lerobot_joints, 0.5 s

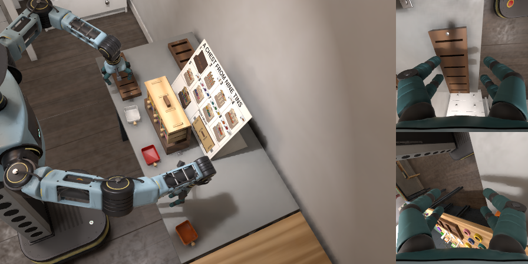R joints 101 40 -129 57 127 -106 30, 446 -356 111, -62 9 -78, 72 -33 -61, 70, tips 19 -43 131, 19 43 131, -19 43 131, -19 -43 131. L joints 88 53 -93 109 79 -89 51, 472 229 111, 8 13 -99, -99 10 -7, 71, tips 19 44 131, 19 -43 131, -19 -43 131, -19 43 131. Torso joints 652. Base. Camera 282 -779 1352, 27 43 -86, 91 -41 8
{"right_j1.pos": 100.7, "right_j2.pos": 40.3, "right_j3.pos": -129.1, "right_j4.pos": 57.3, "right_j5.pos": 126.9, "right_j6.pos": -105.7, "right_j7.pos": 29.9, "right_grip.pos": 63, "right_thumb_x.pos": 18.6, "right_thumb_y.pos": -43.2, "right_thumb_z.pos": 131.3, "right_index_x.pos": 18.6, "right_index_y.pos": 43.1, "right_index_z.pos": 131.1, "right_middle_x.pos": -18.6, "right_middle_y.pos": 43.2, "right_middle_z.pos": 131.1, "right_ring_x.pos": -18.6, "right_ring_y.pos": -43.1, "right_ring_z.pos": 131.3, "left_j1.pos": 88.4, "left_j2.pos": 52.6, "left_j3.pos": -93.4, "left_j4.pos": 108.7, "left_j5.pos": 79.4, "left_j6.pos": -89.4, "left_j7.pos": 51.1, "left_grip.pos": 63, "left_thumb_x.pos": 18.7, "left_thumb_y.pos": 43.7, "left_thumb_z.pos": 131.3, "left_index_x.pos": 18.6, "left_index_y.pos": -43.1, "left_index_z.pos": 131.0, "left_middle_x.pos": -18.6, "left_middle_y.pos": -43.3, "left_middle_z.pos": 131.4, "left_ring_x.pos": -18.6, "left_ring_y.pos": 43.0, "left_ring_z.pos": 131.1, "t1.pos": 652.1, "forward.pos": 0.0, "left.pos": 0.0, "turn_left.pos": 0.0}

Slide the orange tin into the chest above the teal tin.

{"right_j1.pos": 102.0, "right_j2.pos": 49.1, "right_j3.pos": -128.0, "right_j4.pos": 55.4, "right_j5.pos": 128.8, "right_j6.pos": -100.8, "right_j7.pos": 62.7, "right_grip.pos": 63, "right_thumb_x.pos": 18.6, "right_thumb_y.pos": -42.6, "right_thumb_z.pos": 131.2, "right_index_x.pos": 18.6, "right_index_y.pos": 43.4, "right_index_z.pos": 131.1, "right_middle_x.pos": -18.6, "right_middle_y.pos": 43.5, "right_middle_z.pos": 131.1, "right_ring_x.pos": -18.6, "right_ring_y.pos": -43.5, "right_ring_z.pos": 131.3, "left_j1.pos": 88.3, "left_j2.pos": 52.6, "left_j3.pos": -93.4, "left_j4.pos": 108.6, "left_j5.pos": 79.3, "left_j6.pos": -89.3, "left_j7.pos": 51.1, "left_grip.pos": 64, "left_thumb_x.pos": 18.7, "left_thumb_y.pos": 43.9, "left_thumb_z.pos": 131.3, "left_index_x.pos": 18.6, "left_index_y.pos": -43.5, "left_index_z.pos": 131.0, "left_middle_x.pos": -18.6, "left_middle_y.pos": -43.6, "left_middle_z.pos": 131.3, "left_ring_x.pos": -18.6, "left_ring_y.pos": 43.3, "left_ring_z.pos": 131.1, "t1.pos": 653.1, "forward.pos": 0.1, "left.pos": 0.0, "turn_left.pos": 0.0}
